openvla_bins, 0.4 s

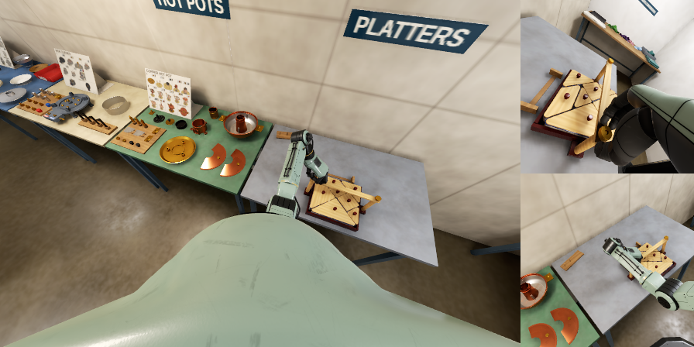R 287 20 925, 0 54 84, 80 50 -32, 34, tips 20 30 149, 31 83 150, 8 83 150, -13 49 78. Base. Camera 1792, 0 -54 -84

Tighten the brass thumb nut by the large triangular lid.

129 129 128 128 122 119 76 128 128 128 128 128 128 128 128 128 128 128 129 128 128 128
